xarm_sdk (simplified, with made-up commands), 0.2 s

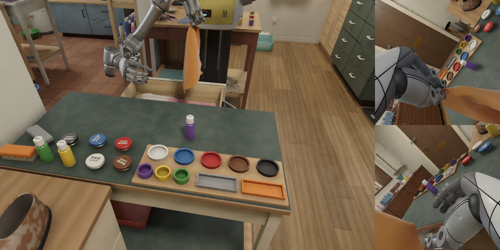R 573 -256 889, 0 99 -17, 100 0 0, 48, tips 13 19 134, 25 83 135, 6 83 135, -11 84 131. L 568 -45 1113, 20 40 -89, -98 9 -18, 0, tips 19 -51 133, 28 -58 137, 6 -46 133, -11 -51 132. Base. Camera 1506 62 1376, -77 -11 -63, -15 99 0
right.set_servo_cartesian([572.5, -255.6, 889.2, -178.8, -80.3, 88.5])
right.set_gripper_position(390)
right.move_thumb(13.4, 19.1, 134.2)
right.move_index(25.1, 83.1, 135.3)
right.move_middle(6.2, 82.7, 135.0)
right.move_ring(-11.1, 83.7, 131.4)
left.set_servo_cartesian([568.3, -44.6, 1112.5, -168.9, 24.5, -90.7])
left.set_gripper_position(0)
left.move_thumb(18.7, -51.1, 133.3)
left.move_index(27.7, -57.7, 136.8)
left.move_middle(5.7, -46.0, 132.5)
left.move_ring(-11.1, -51.4, 131.5)
base.move(0.0, 0.0, 0.0)

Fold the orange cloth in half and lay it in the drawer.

right.set_servo_cartesian([572.6, -255.5, 889.2, -178.8, -80.3, 88.5])
right.set_gripper_position(388)
right.move_thumb(13.2, 19.1, 134.2)
right.move_index(25.1, 83.2, 135.3)
right.move_middle(6.1, 82.1, 134.9)
right.move_ring(-11.1, 83.9, 131.4)
left.move_thumb(21.4, -78.3, 119.0)
left.move_index(20.1, -36.0, 127.2)
left.move_middle(5.5, -42.4, 130.3)
left.move_ring(-11.1, -52.3, 131.5)
base.move(0.0, 0.1, 0.0)
